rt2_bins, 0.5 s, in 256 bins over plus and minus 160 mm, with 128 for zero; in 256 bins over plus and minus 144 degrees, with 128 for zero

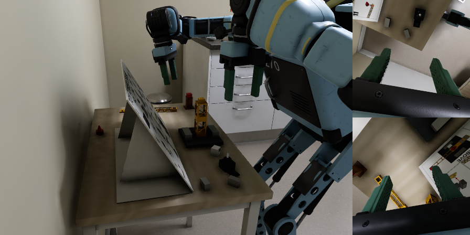R 447 -167 184, -17 12 -98, 55 83 1, 66. L 363 224 250, 0 1 -100, -98 -17 0, 66. Base. Camera 668 781 456, -23 -89 -40, -97 25 1

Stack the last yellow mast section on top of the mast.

0 200 74 107 133 136 105 101 128 128 128 128 128 128 101 128 128 128
